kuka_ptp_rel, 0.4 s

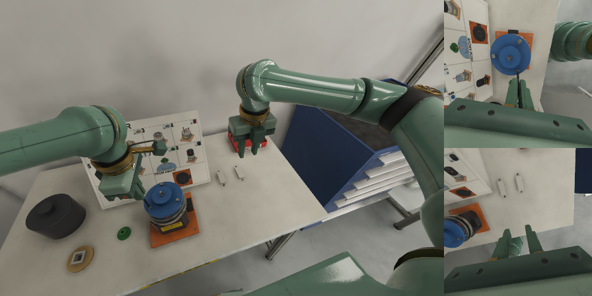R joints 85 47 -80 113 126 -118 107, 422 -202 260, 0 0 -100, -2 -100 0, 30. L joints 88 33 -88 115 120 -110 18, 391 104 240, 1 -1 -100, -99 17 -1, 4. Torso joints 412. Base. Camera 119 -25 630, 66 -21 -72, -31 -95 0

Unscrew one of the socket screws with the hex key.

L: PTP_REL {A1 -0.48, A2 0.24, A3 -0.07, A4 0.07, A5 -0.61, A6 0.21, A7 -0.27}
L: GRIP(0.0)
